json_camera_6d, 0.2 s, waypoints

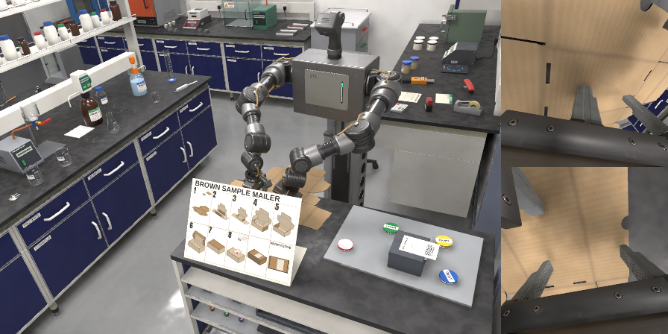R 28 147 1757, 11 83 55, -56 51 -65, 110. L 132 159 1751, -19 57 80, -78 -58 23, 0. Base. Camera 1995, -9 -84 -54
{"right": {"position": [0.028, 0.147, 1.757], "rotation": [0.818, 0.245, -0.520, -0.565, 0.509, -0.650], "gripper": 0.110}, "left": {"position": [0.132, 0.159, 1.751], "rotation": [-0.599, 0.581, -0.551, -0.779, -0.582, 0.233], "gripper": 0.000}, "base": [0.000, 0.000, 0.000]}

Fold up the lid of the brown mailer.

{"right": {"position": [0.027, 0.155, 1.767], "rotation": [0.812, 0.251, -0.528, -0.576, 0.498, -0.649], "gripper": 0.110}, "left": {"position": [0.133, 0.169, 1.757], "rotation": [-0.596, 0.586, -0.549, -0.784, -0.572, 0.241], "gripper": 0.000}, "base": [0.000, 0.000, 0.001]}
